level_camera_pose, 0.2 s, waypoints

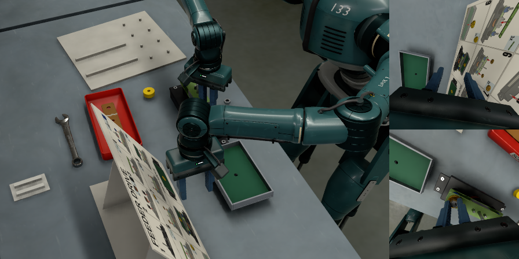R 16 1015 1160, 1 100 0, -88 1 47, 16. L -16 971 830, 0 100 1, -93 0 -38, 50. Base. Camera 1128, -1 69 72, 100 2 0
R504754540501600500412501547016 L496743458500600501407500462050 B500500500

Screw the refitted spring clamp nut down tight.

R504754540501600500490500600000 L496743458500600501407500464050 B499500500
